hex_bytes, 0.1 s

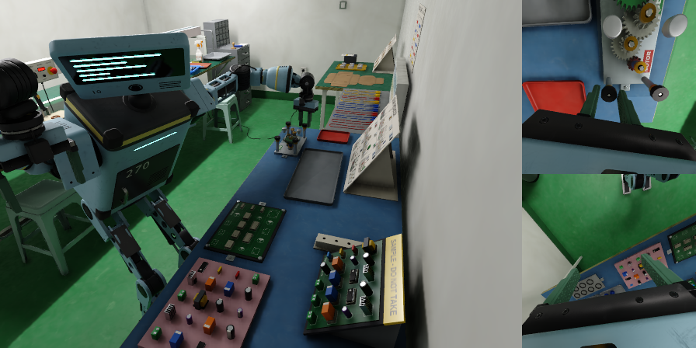R -420 337 525, 0 100 0, 59 0 81, 110. L 202 596 1490, 0 100 0, -83 0 55, 32. Base. Camera 682, -1 51 86, 100 2 0

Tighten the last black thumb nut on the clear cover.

8008008008008008000007FF8017A6800800800B53800800800
